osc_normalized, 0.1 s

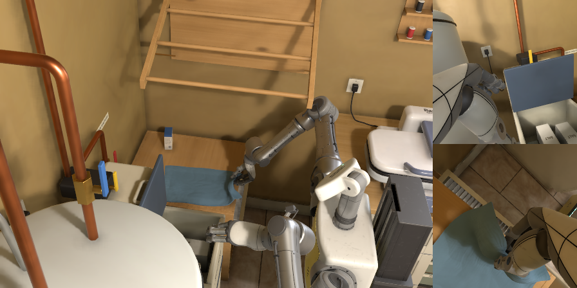R 446 -605 62, 74 6 -67, -67 -5 -74, 3, tips 16 38 136, 26 57 136, 7 56 137, -11 51 132. L 389 166 555, 34 -40 -85, -94 -12 -32, 104, tips 9 10 133, 25 -112 135, 6 -113 135, -11 -113 131. Camera 329 1039 1595, 10 -77 -63, -99 -16 4

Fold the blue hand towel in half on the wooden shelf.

[0.073, 0.004, 0.019, 0.000, 0.000, 0.000, 1.00, 0.000, 0.000, -0.006, 0.000, 0.000, 0.000, 0.000, 0.000, 0.000, 0.000, 0.000, 0.000, 0.000, 0.000, 0.000, 0.000, 0.000, 0.000, -1.00, 0.000, 0.000, 0.000, 0.000, 0.000, 0.000, 0.000, 0.000, 0.000, 0.000, 0.000, 0.000]
